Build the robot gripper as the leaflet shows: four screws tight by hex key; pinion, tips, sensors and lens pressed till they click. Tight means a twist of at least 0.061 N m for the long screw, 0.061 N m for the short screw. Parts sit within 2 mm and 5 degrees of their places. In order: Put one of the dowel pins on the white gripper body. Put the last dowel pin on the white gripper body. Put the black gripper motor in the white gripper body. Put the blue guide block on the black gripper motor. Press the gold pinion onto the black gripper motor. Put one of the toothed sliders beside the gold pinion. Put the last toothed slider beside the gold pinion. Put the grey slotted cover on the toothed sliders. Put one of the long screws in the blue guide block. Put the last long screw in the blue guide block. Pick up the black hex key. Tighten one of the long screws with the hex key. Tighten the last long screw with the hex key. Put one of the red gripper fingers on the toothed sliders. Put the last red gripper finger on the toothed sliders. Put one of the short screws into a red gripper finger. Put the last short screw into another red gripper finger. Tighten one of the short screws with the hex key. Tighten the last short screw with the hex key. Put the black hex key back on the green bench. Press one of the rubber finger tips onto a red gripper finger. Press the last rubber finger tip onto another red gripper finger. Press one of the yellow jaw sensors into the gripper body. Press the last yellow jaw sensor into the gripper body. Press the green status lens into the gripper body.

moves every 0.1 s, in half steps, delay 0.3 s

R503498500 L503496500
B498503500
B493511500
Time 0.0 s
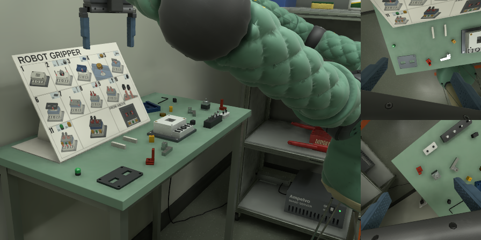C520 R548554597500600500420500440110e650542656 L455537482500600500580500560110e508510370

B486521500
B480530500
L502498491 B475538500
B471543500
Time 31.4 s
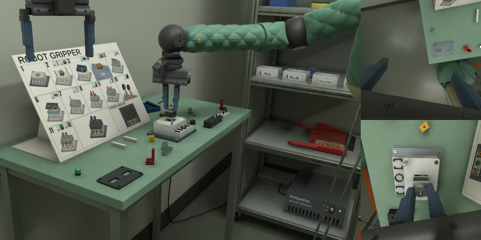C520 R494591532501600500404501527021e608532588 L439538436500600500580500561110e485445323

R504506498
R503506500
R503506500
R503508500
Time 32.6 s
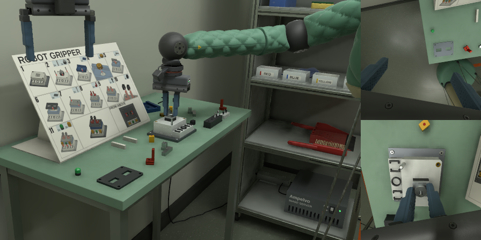C520 R494597532500600499404500527021e609534588 L439538436500600500580500561110e485445323

R503506500
R503506500
R503504500
hold
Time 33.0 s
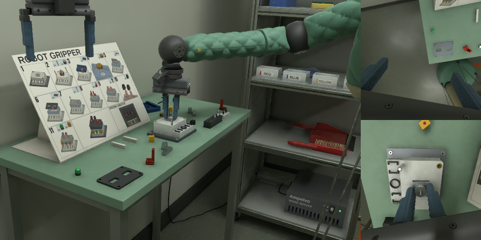C520 R494599532500600499404500527021e609535587 L439538436500600500580500561110e485445323

hold
R503498500500500500540
R503498500500500500540
R503498500500500500540
R503498500500500500540
R503498500500500500540
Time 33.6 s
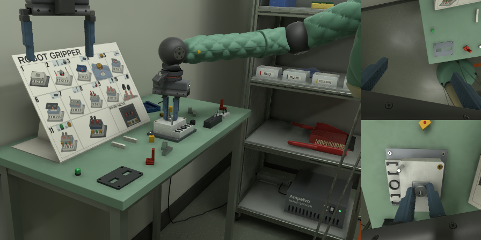C520 R494600532500600500404500527021e609536587 L439538436500600500580500561110e485445323

R503496500500500500529
hold
hold
R503496500
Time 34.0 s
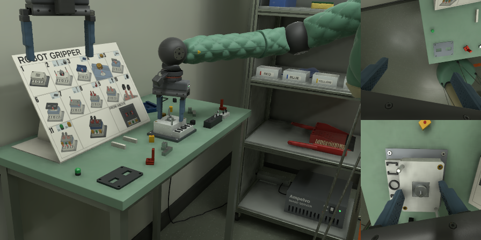C520 R495600532500600500404501527078e609536587 L439538436500600500580500561110e485445323

R503486500
R503476500
R503466500
R502458501499498502500
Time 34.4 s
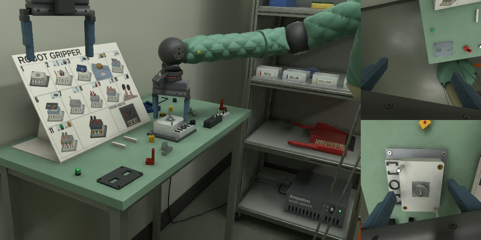C520 R495600532501600499404501527090e609535587 L439538436500600500580500561110e485445323

R498446513499494502500
R493438530500486500500
R479442562500478500500e485466506
R467452590500470500500
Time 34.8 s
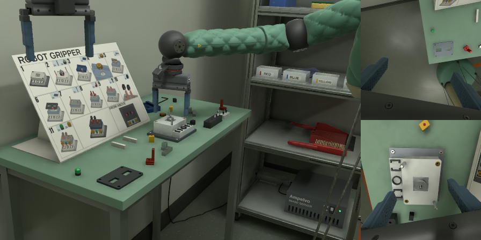C520 R494591534500600499403500524090e609531589 L439538436500600500580500561110e485445323

R463470607500462500500
R460480615500456500500
R461490616502454501500
R462498614502454501500
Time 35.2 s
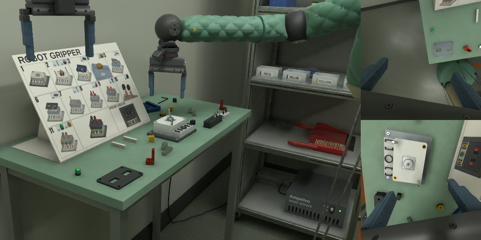C520 R488582548500600499400500507090e608522592 L439538436500600500580500561110e485445323

R461508616502454501500
R462520609500456503500
R464540598500458503500
R472556584502464501500
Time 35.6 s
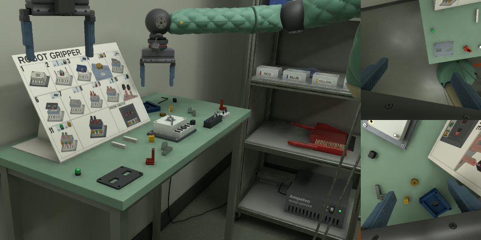C520 R479581574501600499404501472090e604515592 L439538436500600500580500561110e485445323

R482564554503474502500
R492562531503482502500
R499552512502488501500
R503536502
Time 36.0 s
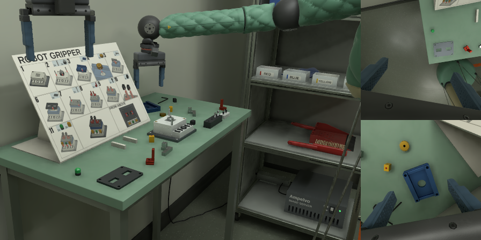C520 R471593595500600499417500444090e597517587 L439538436500600500580500561110e485445323

R502516497502498501500
hold
hold
R503498500
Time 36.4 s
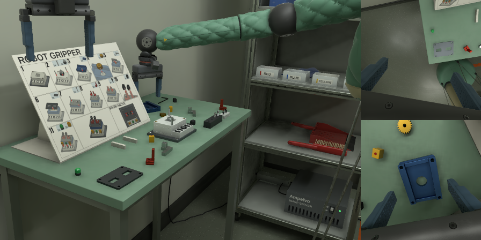C520 R471602597500600500420500440090e595520584 L439538436500600500580500561110e485444323

hold
hold
R503506500
R503516500
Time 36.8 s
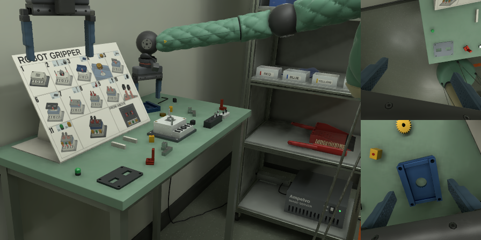C520 R470602596500600500420500440090e595520584 L439538436500600500580500561110e485445323

R504526498
R503530500
R503524500
R503516500
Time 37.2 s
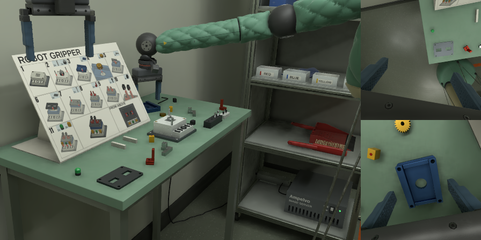C520 R470605596500600500420500440090e594522582 L439538436500600500580500561110e485444323

hold
hold
hold
hold
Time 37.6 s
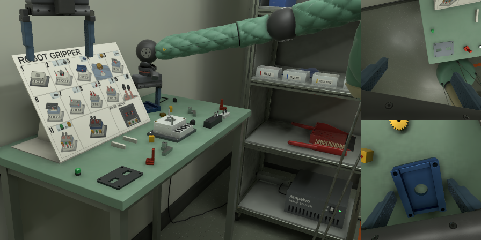C520 R470611597500600500420500440090e594524581 L439538436500600500580500561110e485444323

R503498500500500500460
R503498500500500500460
R504496498500500500460
R504496498500500500460
R503496500500500500490
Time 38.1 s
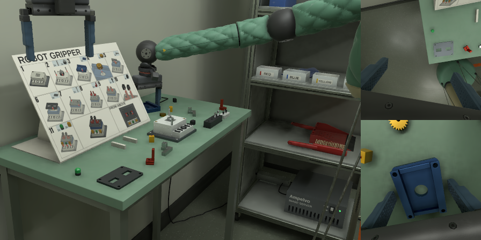C520 R470611597500600500420500440090e593524580 L439538436500600500580500561110e485445323

R503496500500500500490
R503496500500500500490
hold
hold
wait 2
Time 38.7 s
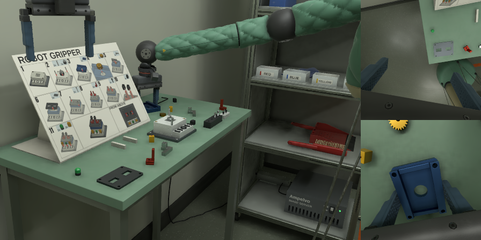C520 R470611597500600500420500440070e593524580 L439538436500600500580500561110e485445323

R504480498500502500500
R504460495500506500500e492496491
R508438486499514502500
R514426471500524500500
R524420448500536500500
R531430421500546500500
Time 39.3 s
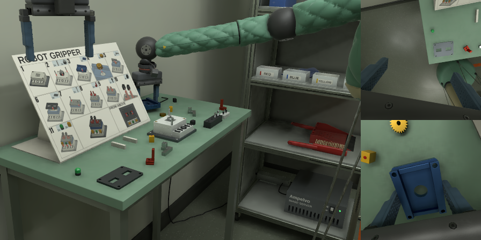C520 R471602595500600500416500446070e596523583 L439538436500600500580500561110e485445323

R539450404500552500500
R539466397498556499500 L503496500
R540482395497558500500
R543492392497558500500
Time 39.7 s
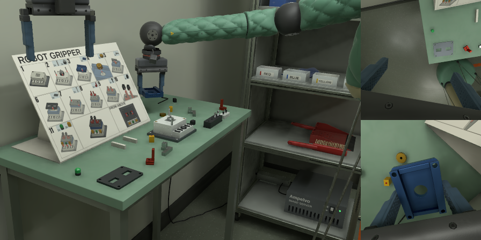C520 R477590580499600501404500473070e603519591 L439537436500600500580500561110e485444323

R544496391498556499500e504540485
R543496392498554499500
R540498395500548500500
R538498406500538500500
